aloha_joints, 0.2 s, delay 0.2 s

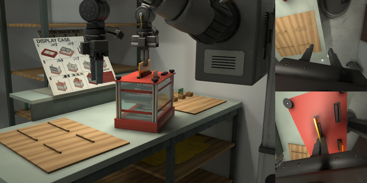R joints 118 16 -112 112 -67 20 85, 474 -112 266, 1 0 -100, -99 -17 -1, 3. L joints 128 49 -119 133 -74 18 -136, 401 319 275, 0 0 -100, -80 59 0, 49. Torso joints 807. Base. Camera -217 1101 454, 50 -84 -22, -86 -51 0
[2.235, 0.854, -2.072, 2.326, -1.296, 0.317, -2.370, 0.45, 2.066, 0.274, -1.947, 1.949, -1.175, 0.350, 1.485, 0.03, 0.807, 0.000, 0.000, 0.000]

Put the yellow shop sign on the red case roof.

[2.235, 0.854, -2.072, 2.327, -1.296, 0.317, -2.370, 0.45, 2.052, 0.273, -1.952, 1.950, -1.172, 0.338, 1.486, 0.00, 0.807, 0.000, 0.000, 0.000]
